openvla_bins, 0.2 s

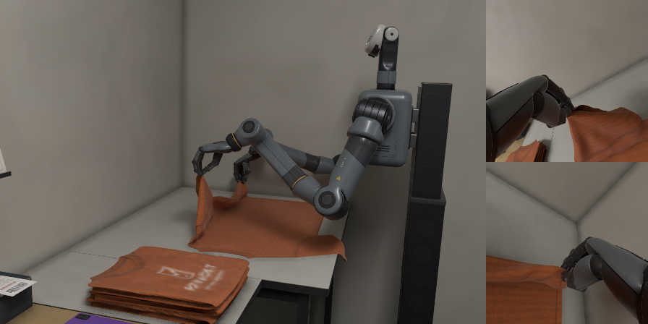R -2 83 2104, 0 98 19, -80 -11 59, 0, tips 17 43 121, 25 58 124, 6 61 125, -13 53 121. L -135 35 1619, -36 91 19, 93 37 1, 0, tips 16 -49 119, 24 -55 124, 6 -55 124, -13 -51 121. Base. Camera 550, 3 -98 -18

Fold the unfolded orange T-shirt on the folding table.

125 128 129 128 128 128 0 128 128 128 128 128 128 128 128 128 128 128 128 125 128 129 128 128 128 0 128 128 128 128 128 128 128 128 128 128 128 128 126 128 128
